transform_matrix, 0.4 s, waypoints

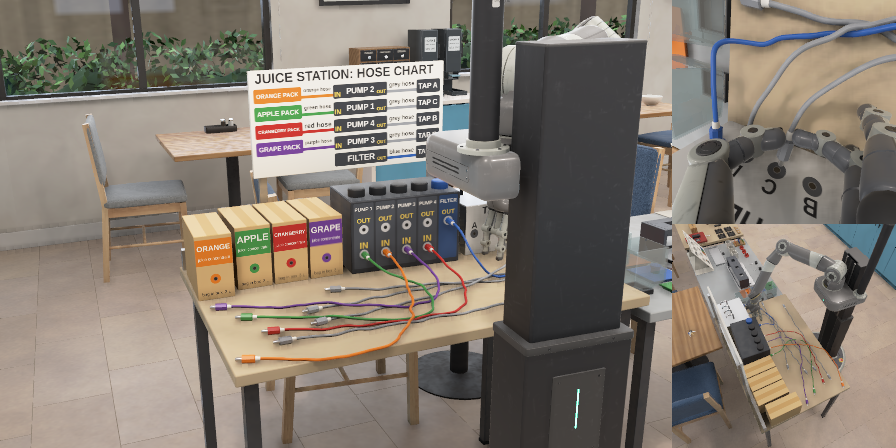R 581 -306 861, 7 -30 -95, -23 93 -30, 7, tips 0 -10 158, 30 97 176, 0 20 161, -30 95 176. Base. Camera -1181 764 1508, 92 -28 -29, -30 -96 -2
matrix: -0.971 -0.227 0.067 0.581 -0.237 0.925 -0.296 -0.306 0.005 -0.304 -0.953 0.861; gripper: 0.007; thumb: 0.000 -0.010 0.158; index: 0.030 0.097 0.176; middle: 0.000 0.020 0.161; ring: -0.030 0.095 0.176
base: 0.000 0.000 0.000

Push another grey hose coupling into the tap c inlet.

matrix: -0.979 -0.191 0.065 0.594 -0.202 0.932 -0.300 -0.306 -0.003 -0.307 -0.952 0.859; gripper: 0.000; thumb: 0.000 0.006 0.147; middle: 0.000 -0.008 0.144
